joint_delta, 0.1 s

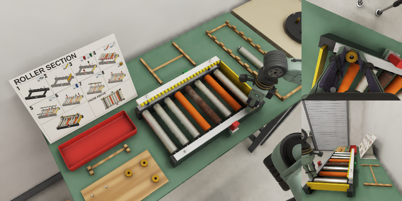R joints 98 98 -63 138 116 -101 -157, 477 -132 943, 0 0 -100, -37 93 0, 28. Torso joints 618. Base. Camera 236 486 1815, 46 -29 -84, -55 -84 -2

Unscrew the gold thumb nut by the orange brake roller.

R500500499499500500502508 B500500500
